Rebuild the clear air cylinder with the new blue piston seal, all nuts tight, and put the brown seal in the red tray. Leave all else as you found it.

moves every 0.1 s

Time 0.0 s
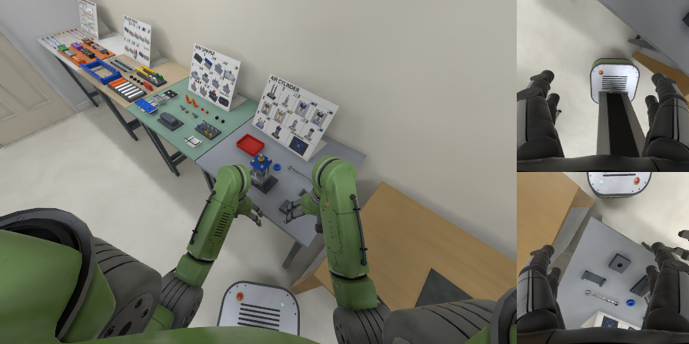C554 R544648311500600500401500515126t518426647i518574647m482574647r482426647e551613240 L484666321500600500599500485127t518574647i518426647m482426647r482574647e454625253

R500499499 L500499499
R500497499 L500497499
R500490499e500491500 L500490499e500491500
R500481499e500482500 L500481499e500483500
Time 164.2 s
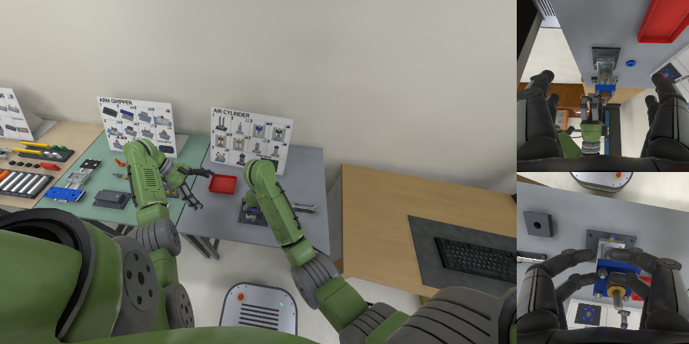C554 R502672329499600500400499502015t518484631i518515630m482515631r482485630e537632264 L447659345564576490515500599127t518574647i518426647m482426647r482574647e440614282

R498501499500514500500
hold
R501500498500501500500
hold
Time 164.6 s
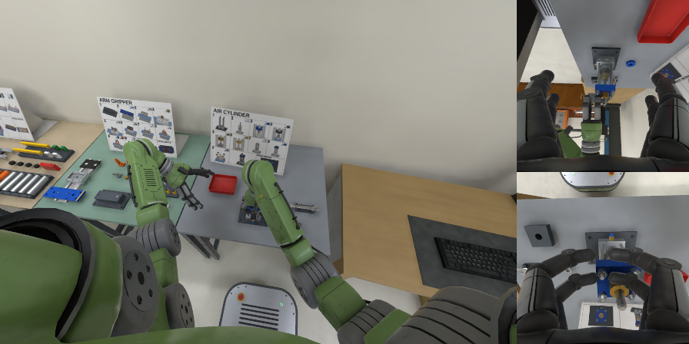C554 R501672329500600500401500515015t518484631i518515630m482515631r482485630e537632264 L447659345564576490515500599127t518574647i518426647m482426647r482574647e440614282

hold
Rt500504499i500498500m500497500r500502500
Rt500505499i500496500m500495500r500505500
Rt500505500
Rt500504497i500493496m500493496r500507496
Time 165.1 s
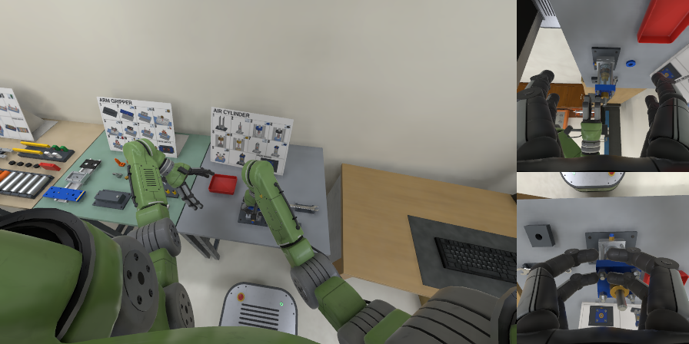C554 R501672329500600500401500515007t518489630i518512630m482512631r482486631e537632264 L447659345564576490515500599127t518574647i518426647m482426647r482574647e440614282

Rt500510493i500484489m500483488r500518488
Rt500515488i500477482m500475480r500526480
Rt500510493i500484489m500477482r500524482
Rt500507496i500488492m500479485r500522485
Rt500505497i500490494m500482487r500519487
Rt500496505i500505505m500498500r500503500
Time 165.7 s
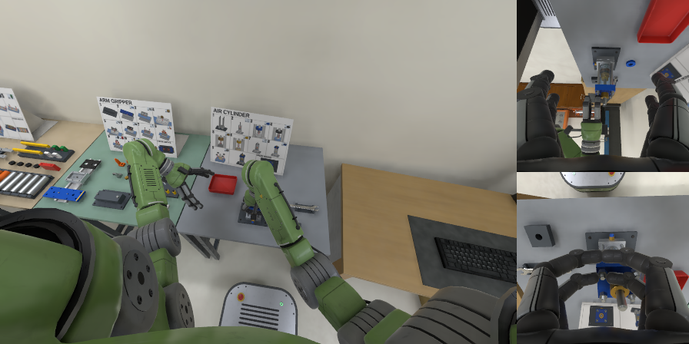C554 R501672329500600500401500515000t518494626i518505626m482512630r482487631e536632264 L447659345564576490515500599127t518574647i518426647m482426647r482574647e440614282

Rr500504500
R501499499500497500500i500505504
R504500499500482500500r500505499
R506500499500467500500t500499500m500497499
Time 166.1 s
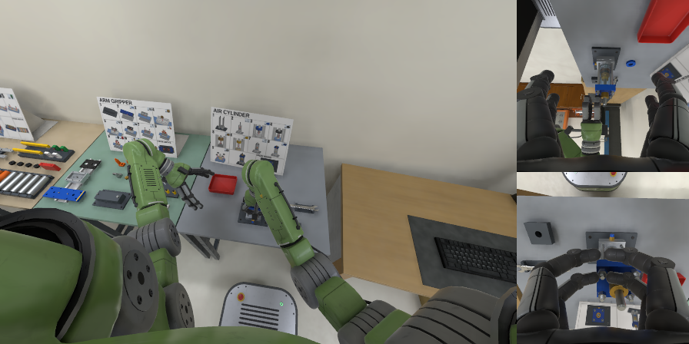C554 R501672329500600500400500505003t518490631i518510630m482512631r482487632e537632264 L447659345564576490515500599127t518574647i518426647m482426647r482574647e440614282

R507500500500458500500r500506498
R507500501500456500500
R507500502500456500500r500506498
R506500503501456500500
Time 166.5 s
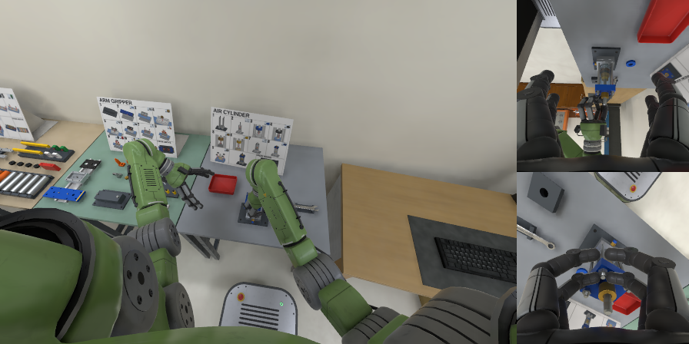C554 R504672330500600500415499447005t518489631i518510631m482512631r482488632e538630264 L447659345564576490515500599127t518574647i518426647m482426647r482574647e440614282

R505500503501456500500m500496498r500506497
R505500504500456500500
R504500505500456500500
R503500505501459500500
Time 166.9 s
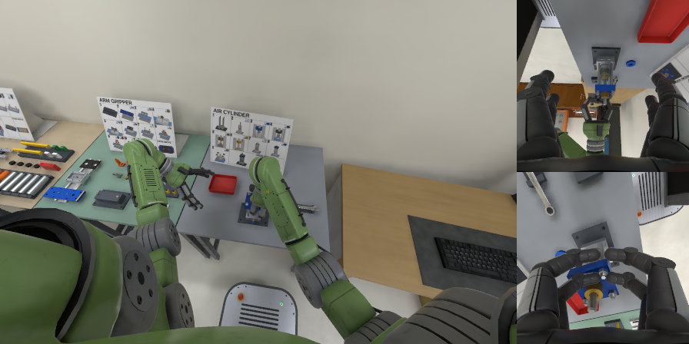C554 R506672332499600500463499407005t518489631i518510631m482512631r482489631e538627264 L447659345564576490515500599127t518574647i518426647m482426647r482574647e440614282

R502500502501474500500r500506497
R501500500m500495497
Rr500506496
Rm500494497
Rt500497500i500503500m500497497r500504496
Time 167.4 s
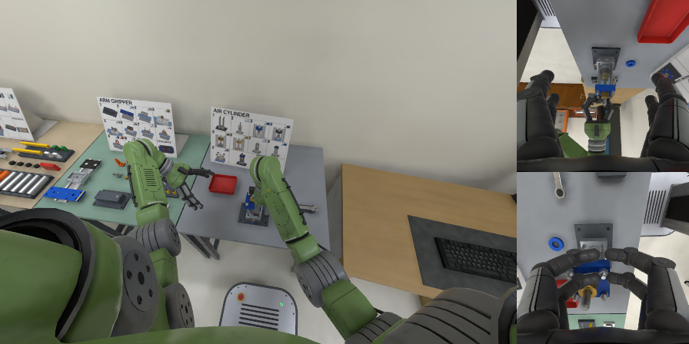C554 R506672333499600500485500401005t518489631i518510631m482512631r482489631e539627265 L447659345564576490515500599127t518574647i518426647m482426647r482574647e440614282

Rt500495500i500505500m500500498r500501497
Ri500505500r500500497
Rm500501498r500500497
Rm500502499r500499498
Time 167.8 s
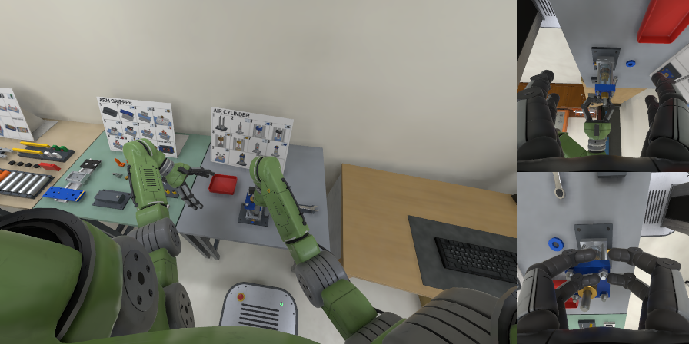C554 R506672333499600500485500401014t518485631i518515631m482512629r482488628e539627264 L447659345564576490515500599127t518574647i518426647m482426647r482574647e440614282

R501499499500499500500m500502500r500498500
R501499499500502500500m500502502r500497503
R500499497500517500500m500502502r500497503
R500499494500534500500
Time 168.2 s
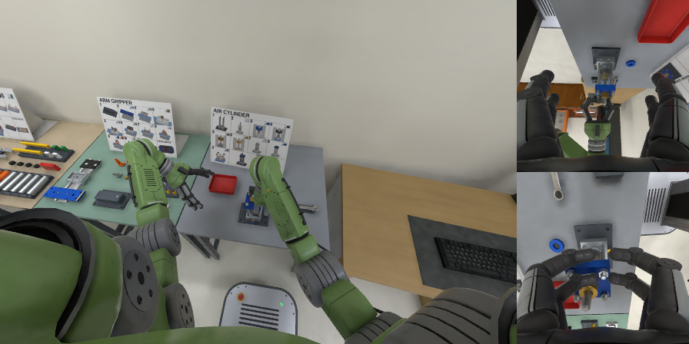C554 R506672333500600500476500403015t518484631i518515631m482515630r482486630e538627265 L447659345564576490515500599127t518574647i518426647m482426647r482574647e440614282

R499500492500542500500
R497500493500544500500
R496499494500544500500
R496499495499544500500
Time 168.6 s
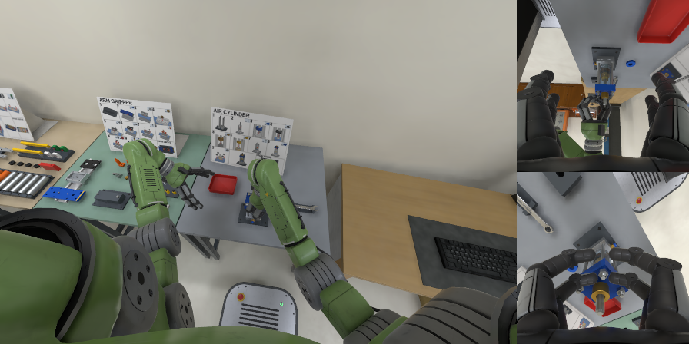C554 R505672330500600500424500435015t518484631i518515631m482515631r482485630e538630263 L447659345564576490515500599127t518574647i518426647m482426647r482574647e440614282

R495500496499544500500
R494500496500543500500
R494500497500543500500
R495499498500541501500
